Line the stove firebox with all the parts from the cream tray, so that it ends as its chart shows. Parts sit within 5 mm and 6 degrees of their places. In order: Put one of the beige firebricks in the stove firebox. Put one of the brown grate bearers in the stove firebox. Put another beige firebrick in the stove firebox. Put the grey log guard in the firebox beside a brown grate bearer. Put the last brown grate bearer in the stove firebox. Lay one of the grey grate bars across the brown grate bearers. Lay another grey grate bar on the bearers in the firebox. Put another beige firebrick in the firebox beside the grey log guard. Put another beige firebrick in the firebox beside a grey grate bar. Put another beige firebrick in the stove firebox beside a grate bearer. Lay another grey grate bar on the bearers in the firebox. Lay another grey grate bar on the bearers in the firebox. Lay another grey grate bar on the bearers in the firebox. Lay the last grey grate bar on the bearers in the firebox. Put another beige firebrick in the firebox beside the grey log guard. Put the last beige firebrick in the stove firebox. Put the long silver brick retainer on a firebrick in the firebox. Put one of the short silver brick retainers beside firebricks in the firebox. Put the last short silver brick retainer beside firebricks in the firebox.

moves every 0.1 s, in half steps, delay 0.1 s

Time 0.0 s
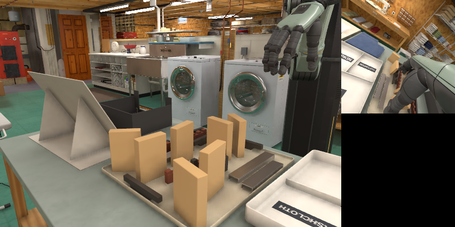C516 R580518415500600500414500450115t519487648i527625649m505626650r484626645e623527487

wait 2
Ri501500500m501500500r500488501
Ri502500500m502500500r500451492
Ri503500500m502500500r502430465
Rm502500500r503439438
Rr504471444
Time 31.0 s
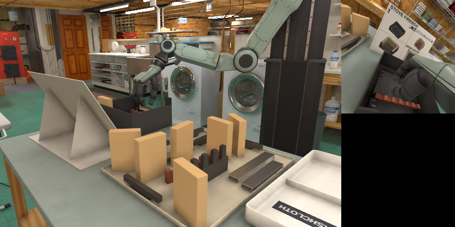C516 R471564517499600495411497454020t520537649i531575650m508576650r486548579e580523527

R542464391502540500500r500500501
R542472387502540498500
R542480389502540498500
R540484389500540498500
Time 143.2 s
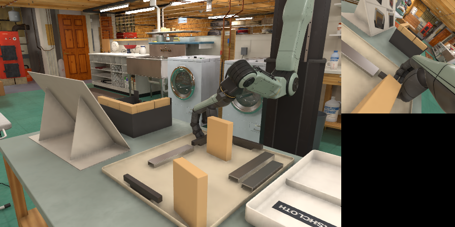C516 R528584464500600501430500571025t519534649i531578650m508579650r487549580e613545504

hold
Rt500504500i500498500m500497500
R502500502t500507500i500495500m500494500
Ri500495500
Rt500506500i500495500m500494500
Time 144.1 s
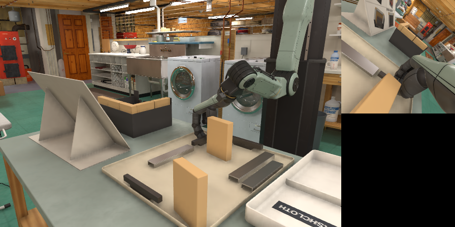C516 R528584464500600501429500571011t519542650i531572651m508572651r487549580e613545504

Rt503529487i497487494m499485492r500500496
Rt504532486i497484494m499483492
Rr500500497
Rr500500497
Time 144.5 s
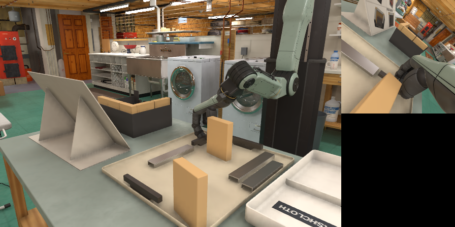C516 R528584464500600501429500571008t519544648i531571650m509571650r487549576e613545504

R500496500r500500497
R498494500r500500497
R498486500r500501497
R500478500
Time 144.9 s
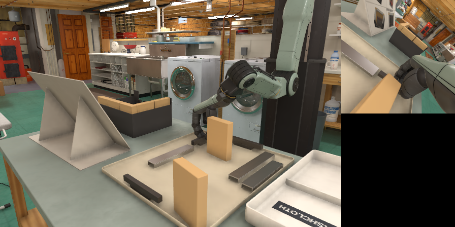C516 R528584464500600501429500571008t520544648i531571650m509571650r487549572e613545504

R500468500r500501497
R500460500
R500472498
Rr500501498
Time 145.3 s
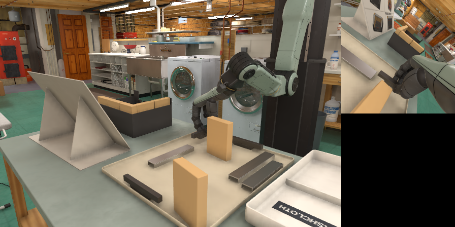C516 R528577464500600500429500571008t520544648i531571650m509571650r487550569e612544503

R500498500
hold
R500494502
R492476510
R478456522
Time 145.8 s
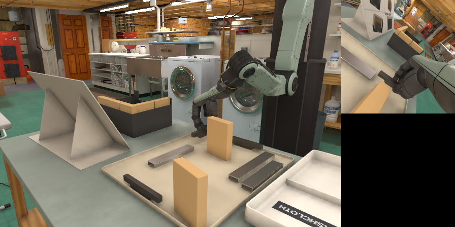C516 R528576464500600501429500571008t520544648i531571650m509571650r487551567e611544503

R455446541498500498500
R435444561498502496500
R423444573
R417444579500502500500
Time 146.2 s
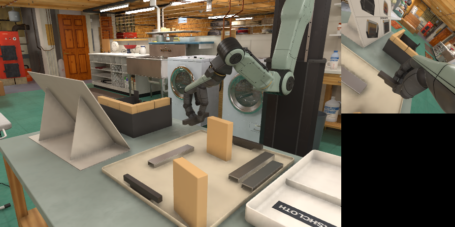C516 R518566473502600499430502571008t520544648i531571650m509571650r487551567e605543502

R415446579498502500500
R417448579
R417450581500500500500
R415456581498500498500
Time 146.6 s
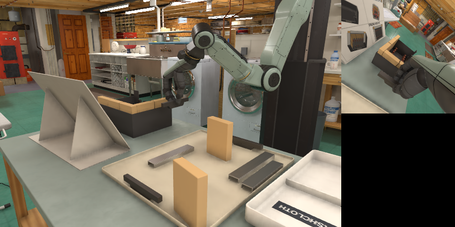C516 R499554490503600498431504572008t520544648i531571650m509571650r487551567e591538503

R413468582
R411482582
R413508578500500500500
R415534575498500500500
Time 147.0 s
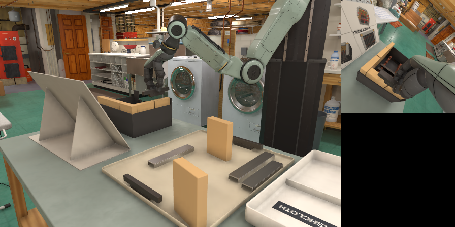C516 R480548508505600496431506572008t520544648i531571650m509571650r487551567e575531508

R421558565
R427570555
R437576545498500502500
R449574537
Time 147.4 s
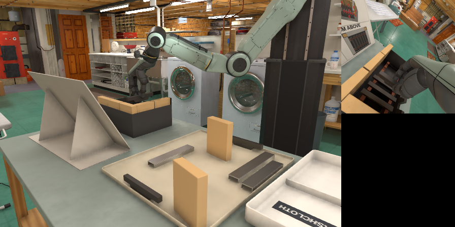C516 R462559523507600495431508572008t520544648i531571650m509571650r487551567e564524514

R470566523
R486552510
R498530502
R502508498
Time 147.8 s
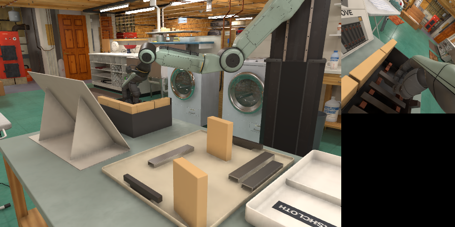C516 R454574529507600494431509572008t520544648i531571650m509571650r487551567e560521517

hold
hold
hold
hold
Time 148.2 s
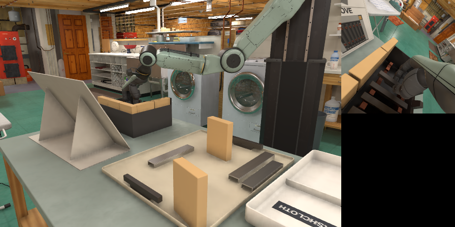C516 R454575529506600494431508572008t520544648i531571650m509571650r487551567e561521517

hold
R502498498
hold
hold
hold
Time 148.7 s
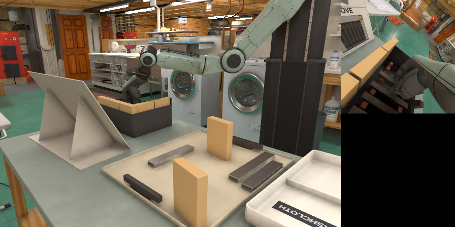C516 R454575529506600494431508572008t520544648i531571650m509571650r487551567e561521517

R500504498
R500510498
R498512500
R498508500
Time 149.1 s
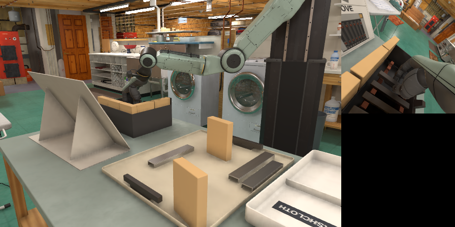C516 R454577529506600494431508572008t520544648i531571650m509571650r487551567e561521517

R500506500
R504506498
R502506498
R500508498
